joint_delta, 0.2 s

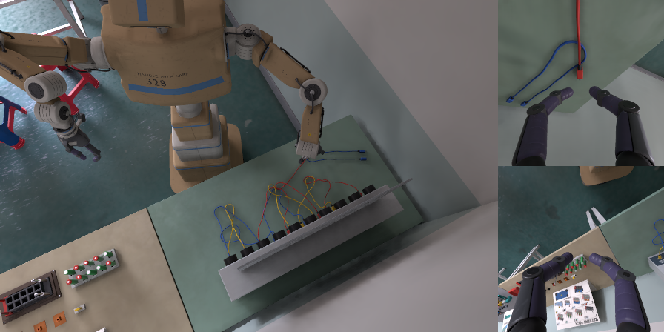R joints -28 141 49 123 -67 28 90, 361 -304 1167, 20 -4 -98, 26 97 1, 25, tips 0 -21 146, 0 21 147. L joints 83 51 -124 71 -79 -3 160, 267 570 858, -37 34 -87, -68 -73 0, 25, tips 0 21 146, 0 -20 147. Torso joints 576. Base. Camera 803 200 2144, -34 4 -94, 10 99 1

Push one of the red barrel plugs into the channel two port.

R500500500499500500500499t500500500i500500500 L482491500480516502494492t500495499i500507498 B500500500
